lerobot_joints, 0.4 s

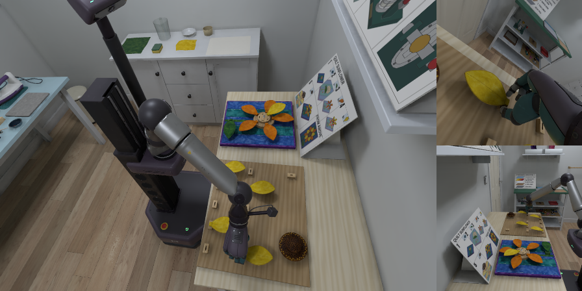R joints 49 37 17 88 -61 49 94, 471 -417 40, 0 -4 -100, -2 -100 4, 12, tips 15 28 124, 16 66 126, 6 43 74, -10 41 66, -22 39 59. Torso joints 555. Base. Camera 514 -606 883, -18 60 -78, 98 16 -11
{"j1.pos": 48.7, "j2.pos": 36.5, "j3.pos": 17.4, "j4.pos": 88.0, "j5.pos": -60.9, "j6.pos": 49.0, "j7.pos": 93.8, "grip.pos": 13, "thumb_x.pos": 15.0, "thumb_y.pos": 27.8, "thumb_z.pos": 124.2, "index_x.pos": 15.5, "index_y.pos": 66.3, "index_z.pos": 125.6, "middle_x.pos": 5.9, "middle_y.pos": 43.5, "middle_z.pos": 73.9, "ring_x.pos": -9.7, "ring_y.pos": 40.5, "ring_z.pos": 65.6, "little_x.pos": -21.6, "little_y.pos": 39.2, "little_z.pos": 59.2, "t1.pos": 555.0, "forward.pos": 0.0, "left.pos": 0.0, "turn_left.pos": 0.0}

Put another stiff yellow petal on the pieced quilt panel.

{"j1.pos": 48.8, "j2.pos": 36.5, "j3.pos": 17.3, "j4.pos": 88.2, "j5.pos": -61.0, "j6.pos": 48.7, "j7.pos": 93.8, "grip.pos": 7, "thumb_x.pos": 15.0, "thumb_y.pos": 32.8, "thumb_z.pos": 124.2, "index_x.pos": 15.5, "index_y.pos": 61.3, "index_z.pos": 125.6, "middle_x.pos": 5.8, "middle_y.pos": 43.6, "middle_z.pos": 74.1, "ring_x.pos": -9.8, "ring_y.pos": 40.7, "ring_z.pos": 65.5, "little_x.pos": -21.4, "little_y.pos": 39.3, "little_z.pos": 59.2, "t1.pos": 555.0, "forward.pos": -0.2, "left.pos": -0.2, "turn_left.pos": 0.0}
